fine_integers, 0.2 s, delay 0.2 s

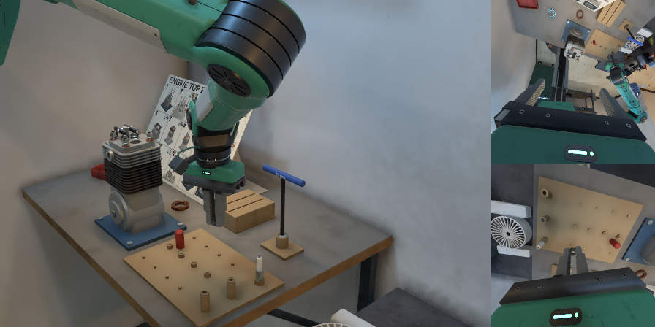R 346 -384 123, 0 -1 -100, -16 99 -1, 11. L 603 -60 558, -55 -7 -83, -1 -100 9, 110. Base. Camera -348 -987 610, 74 56 -38, 60 -80 -1
34640,-38440,12273,-2539,31300,-115,1118,60341,-6044,55847,29298,-556,-8807,11000,0,0,0

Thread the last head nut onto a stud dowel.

37407,-28276,18580,-460,31424,-26,834,60336,-6064,55848,29298,-554,-8803,11000,5,5,-1
